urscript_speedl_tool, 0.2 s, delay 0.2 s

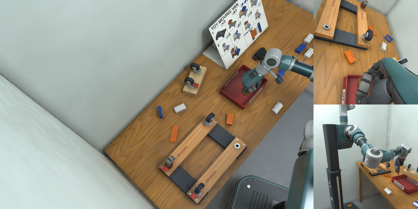R 312 1256 648, 14 99 0, -95 13 -29, 29, tips 15 17 124, 14 76 125, 6 45 63, -10 42 56, -22 41 51. Base. Camera 1413, -13 90 42, 99 14 0

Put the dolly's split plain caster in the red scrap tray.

speedl(in_tool([-0.188, -0.099, 0.055, -0.02, -0.30, 0.46]), a=5)
rq_move(219)
set_thumb([0.000, 0.000, 0.000])
set_index([0.000, 0.000, 0.000])
set_middle([0.000, 0.000, 0.000])
set_ring([0.000, 0.000, 0.000])
set_little([0.000, 0.000, 0.000])
set_base([0.000, 0.000, 0.00])
